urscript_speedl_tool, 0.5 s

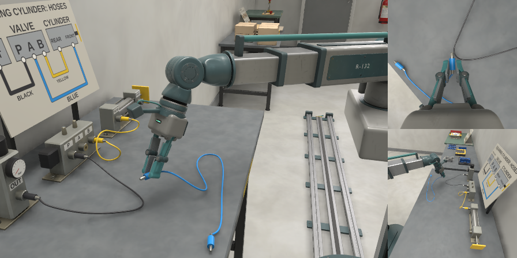R -92 397 695, -32 90 -29, -67 0 75, 13. Camera 490, 0 39 92, 100 0 0

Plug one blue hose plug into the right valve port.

speedl(in_tool([-0.008, 0.166, -0.010, -0.29, -0.01, 0.63]), a=5)
rq_move(255)
